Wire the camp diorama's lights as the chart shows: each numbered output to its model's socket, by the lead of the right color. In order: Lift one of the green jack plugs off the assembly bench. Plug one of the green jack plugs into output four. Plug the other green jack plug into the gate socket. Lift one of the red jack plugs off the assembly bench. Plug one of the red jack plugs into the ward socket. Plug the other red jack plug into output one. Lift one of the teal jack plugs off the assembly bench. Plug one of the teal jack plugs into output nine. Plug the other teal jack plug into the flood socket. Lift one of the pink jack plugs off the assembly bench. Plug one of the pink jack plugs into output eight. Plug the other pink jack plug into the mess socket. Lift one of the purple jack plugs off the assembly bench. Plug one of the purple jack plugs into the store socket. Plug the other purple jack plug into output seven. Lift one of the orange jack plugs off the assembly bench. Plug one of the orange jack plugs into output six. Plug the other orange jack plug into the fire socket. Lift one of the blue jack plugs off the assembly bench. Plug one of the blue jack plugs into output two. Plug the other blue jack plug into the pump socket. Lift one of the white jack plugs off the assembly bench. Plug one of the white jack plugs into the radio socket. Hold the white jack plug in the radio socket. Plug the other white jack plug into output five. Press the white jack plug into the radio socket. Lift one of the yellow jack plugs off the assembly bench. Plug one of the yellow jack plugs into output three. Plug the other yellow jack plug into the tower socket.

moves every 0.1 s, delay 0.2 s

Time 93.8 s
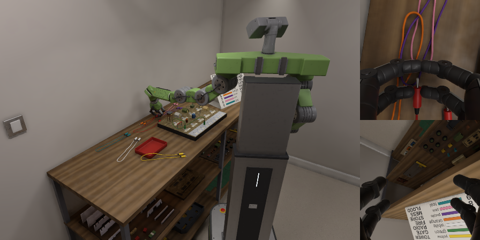C528 R653700682495582557400500491090t518447647i518553647m482553646r482447647e663682577 L459725700518592535589500455000t518506632i518495632m482486629r482508629e508654630

R501477498e500477500 L501477499e499477501
R501472498e500475502 L502472498e500474501
R501472499e500475502 L502470498e500475500
R501474499e500476502 L502473498e500476501
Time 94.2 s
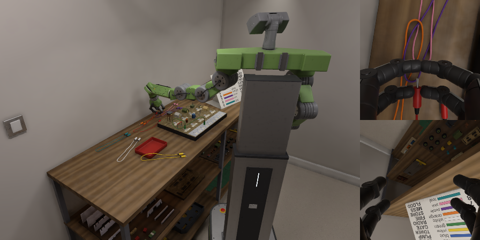C528 R653692682495582557400500491090t518447647i518553647m482553646r482447647e663676577 L459717700517592535589500455000t518506632i518495632m482486629r482508629e508649630

R501476499e500477501 L501475499e499476501
R501477499e500478501 L501477499e499476501
R501480499e500479500 L501479499e499477501
R501485499e500481498 L501484499e499479502
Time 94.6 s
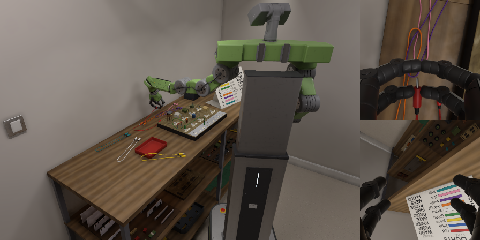C528 R653682682495582557400500491090t518447647i518553647m482553646r482447647e663665578 L459707700517592535589500455000t518506632i518495632m482486629r482508629e508638630

hold
hold
hold
L501497499
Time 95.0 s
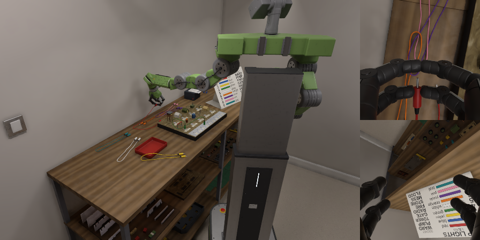C528 R653676682495582557400500491090t518447647i518553647m482553646r482447647e663658577 L459701700518592535589500455000t518506632i518495632m482486629r482508629e508630630

hold
hold
R484494506500499500500t500503500i500498500m500497500r500502500 L501494498
R467490514500498500500t500509500i500492500m500492500r500507500 L501488498
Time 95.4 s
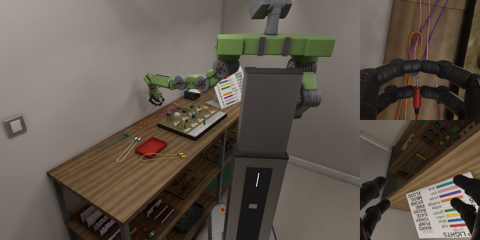C528 R653676682495582557400500491090t518447647i518553647m482553646r482447647e663658577 L459701700518592535589500455000t518506632i518495632m482486629r482508629e508631630

R461487517t500513500i500488500m500487500r500511500 L501480499
R462486515500498500500t500509500i500488500m500488500r500511500 L503473501
R462484513t500505500i500495500m500495500r500505500 L508465508501503501500
R465483509501499501500t500503500i500495500m500496500r500505500 L514459516503506503500
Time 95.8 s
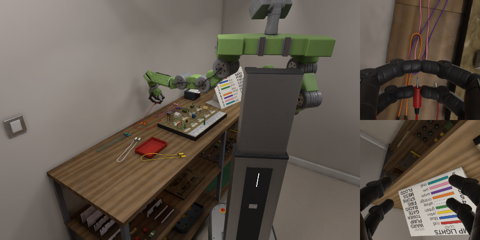C528 R639672688494582557401501490071t518457647i518545647m482544646r482454647e662657585 L459695700517592535589501455000t518506632i518495632m482486629r482508629e509630630

R479488504t500493500i500498500r500502500 L521460526504508505500
R494495500t500500499i500489499m500490499r500512499 L527466533506510506500
Ri500499500m500499500r500501500 L530469535507511506500
R502500499t500507500i500496500m500496500r500504500 L530468534508510506500
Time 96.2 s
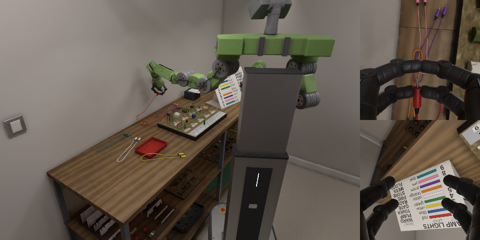C528 R627667691494582557401500489066t518457647i518539647m482539646r482460647e657653593 L465680709515591538585508447000t518506632i518495632m482486629r482508629e512626632

Rt500504500i500503500m500503500r500497500e500499501 L530467532508509506500e514499512
Ri500502500m500502500 L531468530508509505500
L532467529509508505500
L533466528509507504500
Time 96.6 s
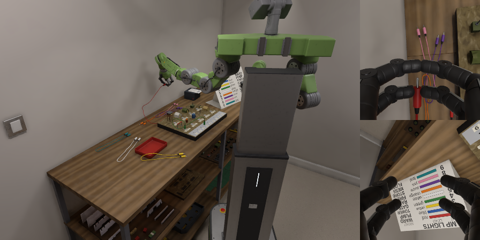C528 R627667691493582557401500488058t518462646i518536646m482536646r482463647e657653593 L478666725513588546575522437000t518506632i518495632m482486629r482508629e519625637

L535465526509507504500
L535464524510507504500
L536465521510507503500
L537465519510507502500
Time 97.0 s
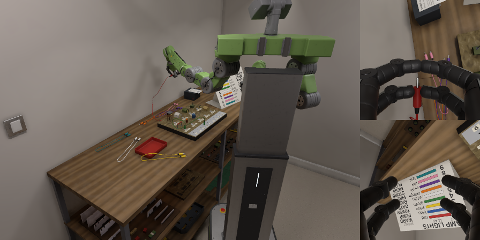C528 R627667691493582557401500488059t518462646i518537646m482537646r482462647e657653593 L492652737512582556566535433000t518506632i518495632m482486629r482508629e525624641

L537465517510506502500
L538464515510506502500
L539464512510506501500
L540464510510506501500
